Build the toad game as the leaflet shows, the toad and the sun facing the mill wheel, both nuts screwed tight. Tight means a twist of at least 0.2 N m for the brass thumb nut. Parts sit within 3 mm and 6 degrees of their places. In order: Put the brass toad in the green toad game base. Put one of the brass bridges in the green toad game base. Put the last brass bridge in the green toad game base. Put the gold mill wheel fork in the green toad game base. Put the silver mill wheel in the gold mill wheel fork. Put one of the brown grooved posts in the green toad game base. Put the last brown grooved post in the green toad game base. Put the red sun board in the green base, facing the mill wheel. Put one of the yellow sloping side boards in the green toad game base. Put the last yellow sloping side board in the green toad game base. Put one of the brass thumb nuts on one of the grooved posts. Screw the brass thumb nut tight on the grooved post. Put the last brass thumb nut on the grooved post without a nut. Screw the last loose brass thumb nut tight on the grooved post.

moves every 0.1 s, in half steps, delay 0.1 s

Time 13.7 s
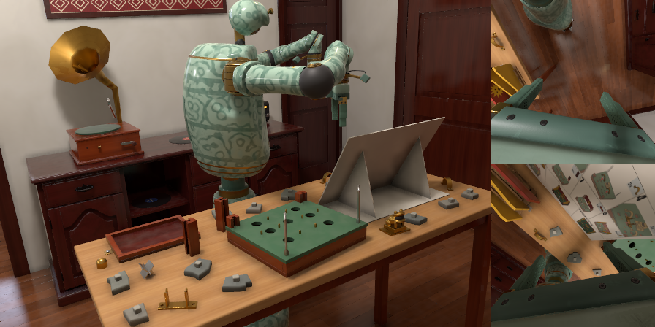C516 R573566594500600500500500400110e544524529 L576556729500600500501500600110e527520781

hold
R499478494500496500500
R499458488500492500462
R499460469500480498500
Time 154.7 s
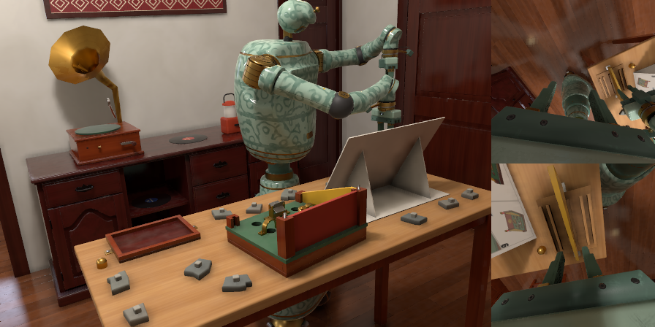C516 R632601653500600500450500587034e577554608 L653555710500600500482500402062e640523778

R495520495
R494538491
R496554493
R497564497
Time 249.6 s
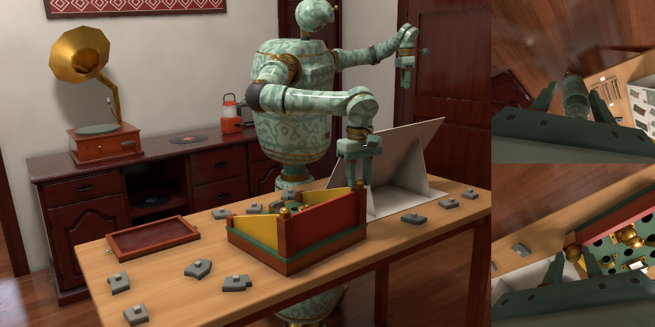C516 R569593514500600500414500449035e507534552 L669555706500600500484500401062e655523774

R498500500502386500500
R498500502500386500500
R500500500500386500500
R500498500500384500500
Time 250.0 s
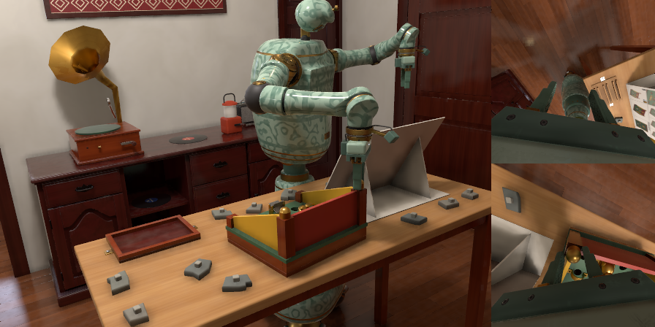C516 R569593514500600500491500400035e508535552 L669555706500600500484500401062e655523774

R500498500500386500500
R498498500500386500500
R498500500500386500500
R500500500500386500500
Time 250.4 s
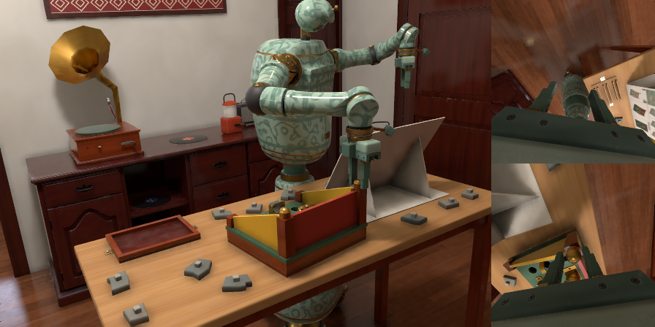C516 R569593514500600500559500419035e508536552 L669555706500600500484500401062e655523774

R500500500500386500500
R498500502500386500500
R498500502500386500500
R500498500500386500500
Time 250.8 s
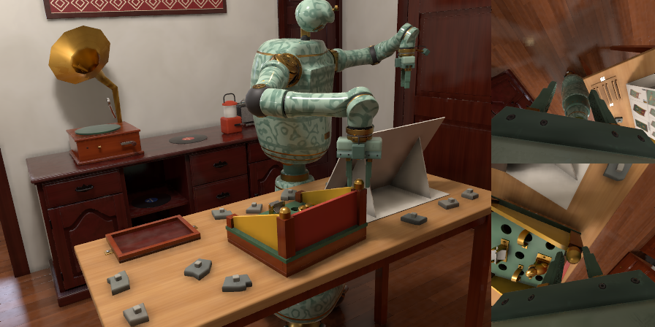C516 R569593514500600500600500500035e508538553 L669555706500600500484500401062e655523774

R500498500502386500500e502500500
R500500500502386500500
R498500500500386500500
R498500500500386500500
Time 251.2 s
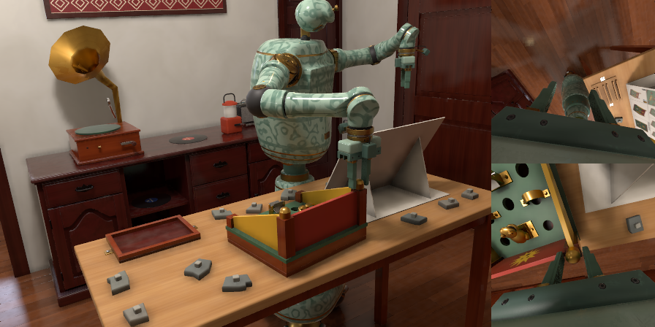C516 R569593514499600500568500574035e508538553 L669555706500600500484500401062e655523774

R498498500500386500500
R500500500500414498500
R500504500500458498500
hold
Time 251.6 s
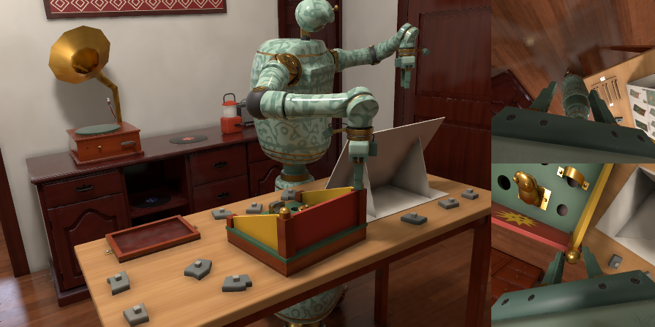C516 R569594514500600500524500597035e508539553 L669555706500600500484500401062e655523774

hold
R500500500500502500488
hold
hold
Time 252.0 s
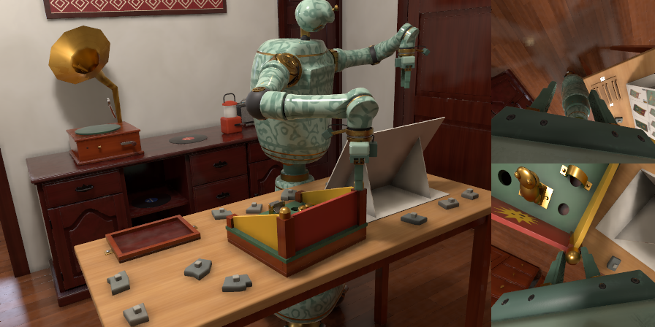C516 R569594514500600500524500597026e508540553 L669555706500600500484500401062e655523774

hold
hold
R498498502500528500500
R500498502500574500500
R500498502500604500500
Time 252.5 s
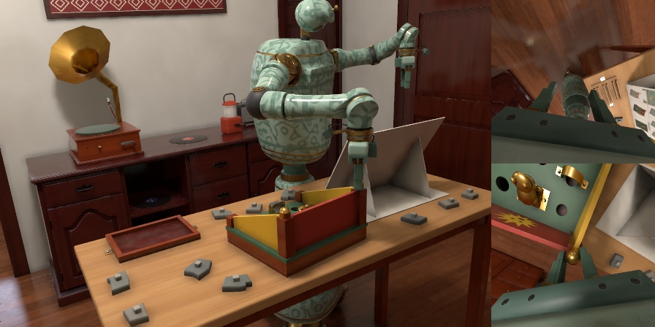C516 R569594514500600500556500583027e508539553 L669555706500600500484500401062e655523774

R500498502500612500500
R498498502500614500500
R498498500500614500500
R498498500500616500500
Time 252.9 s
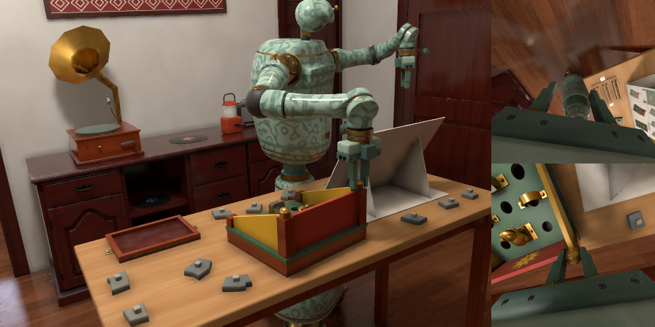C516 R569594514500600500597500525027e508538553 L670555706500600500484500401062e655523774

R498498500500614500500
R500498500500614502500
R498498500500614502500
R498498500498614500500
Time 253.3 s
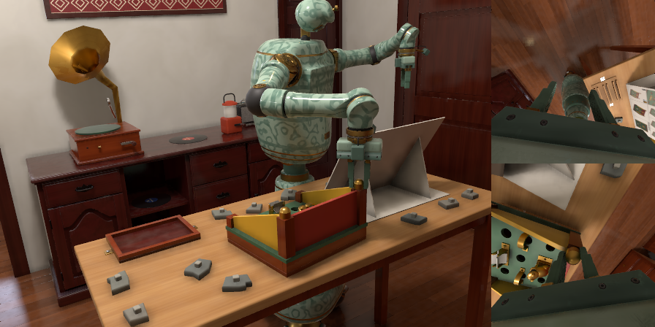C516 R569594514500600501584500445027e508537552 L669555706500600500484500401062e655523774

R498498500498614500500
R498498500500616500500
R498498502500616500500
R498498502500614500500
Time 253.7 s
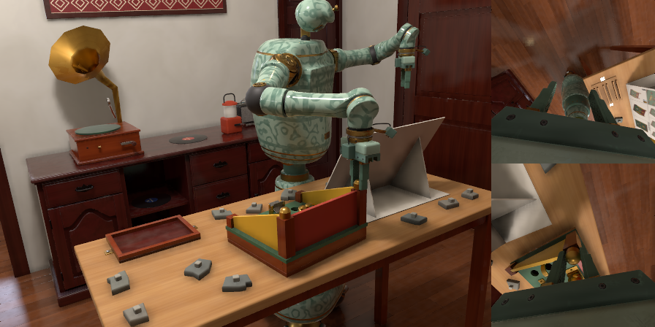C516 R569594514500600500515500401027e508536552 L670555706500600500484500401062e655523774

R498498502500612500500
R498498502500614500500
R498498502500614500500
R498498502500614500500
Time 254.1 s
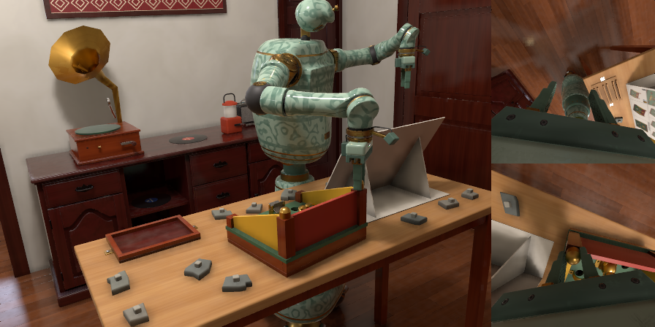C516 R569594514500600500430500428027e508535552 L669555706500600500484500401062e655523774

R498496502500614500500
R498496502500614500500
R498496502500614500500
R498496502500616500500
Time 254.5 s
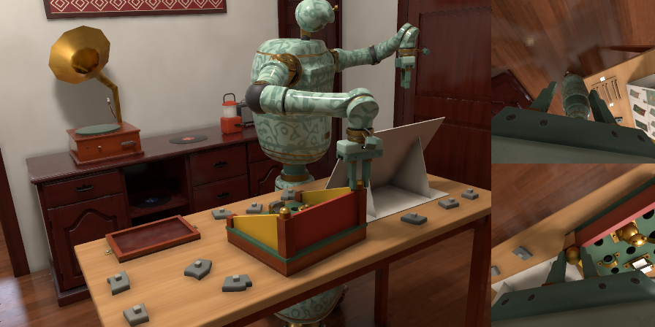C516 R569594514500600500400500493026e508535552 L669555706500600500484500401062e655523774

R498496502500616500500
R498496502500614500500
R498496502498612500500
R500496502498586500500
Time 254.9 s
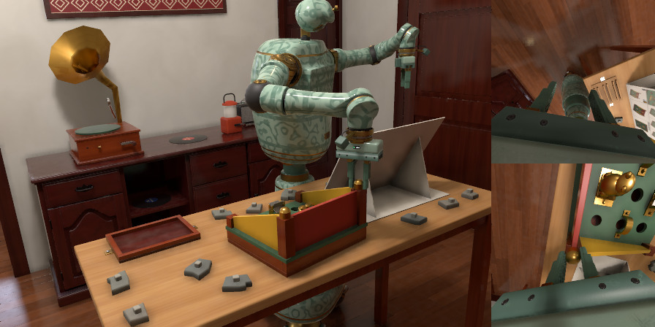C516 R569594514500600500428500569027e508534552 L669555706500600500484500401062e655523774

R500496502500540500500
hold
hold
R500496502500500500500
R500496502500500500514
